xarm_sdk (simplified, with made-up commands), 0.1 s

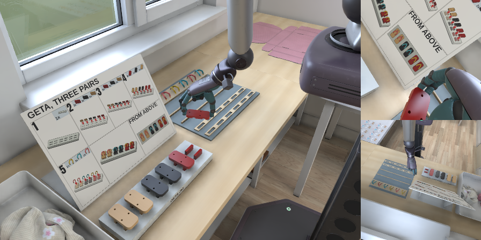R 439 103 96, 1 1 -100, 93 36 1, 75, tips 15 1 124, 24 92 125, 6 91 125, -10 42 56, -22 42 51. Base. Camera 58 839 703, 41 -67 -61, -85 -52 0
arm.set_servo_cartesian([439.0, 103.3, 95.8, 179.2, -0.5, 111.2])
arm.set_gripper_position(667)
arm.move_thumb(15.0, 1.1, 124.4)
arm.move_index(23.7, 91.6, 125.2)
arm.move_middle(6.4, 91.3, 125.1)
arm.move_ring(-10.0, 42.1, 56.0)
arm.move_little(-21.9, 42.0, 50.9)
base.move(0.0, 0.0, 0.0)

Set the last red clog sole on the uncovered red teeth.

arm.set_servo_cartesian([412.5, 168.6, 94.5, 179.2, 0.1, 98.6])
arm.set_gripper_position(536)
arm.move_thumb(15.2, 15.2, 125.1)
arm.move_index(23.2, 86.2, 126.1)
arm.move_middle(6.4, 83.8, 125.0)
arm.move_ring(-10.1, 42.3, 55.9)
arm.move_little(-21.5, 42.0, 50.8)
